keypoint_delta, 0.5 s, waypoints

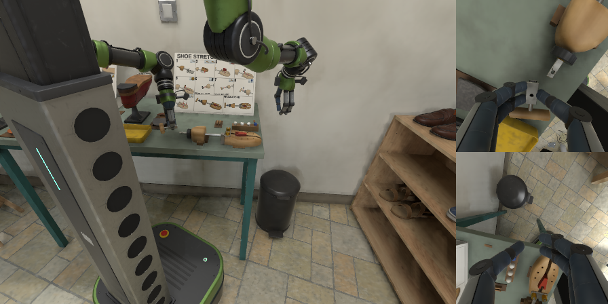R 229 347 840, 1 100 0, 28 -1 -96, 23, tips 0 -21 146, 12 19 146, -12 19 146. L -224 411 806, 1 100 4, 33 4 -94, 12, tips 0 15 144, 12 -15 146, -12 -15 146. Base. Camera 1265, 1 56 83, 100 -2 0

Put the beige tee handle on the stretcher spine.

R500500500501500496499500504t500500500i500500500m500500500 L501515484496499511518499490t500485494i500514494m500514495 B500500500
